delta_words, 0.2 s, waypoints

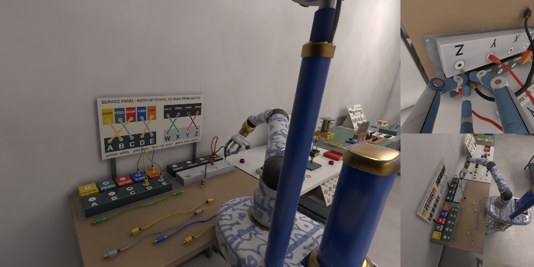R 198 509 1231, -55 84 -7, -83 -55 -7, 7, tips 0 -8 145, 13 5 147, -13 5 146. Base. Camera 611, 2 30 95, 100 -6 0

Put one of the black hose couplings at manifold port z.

R left 2 down 5 tipnear 1 tipleft 1 close 7t500508496i483494491m516493491 B500500500
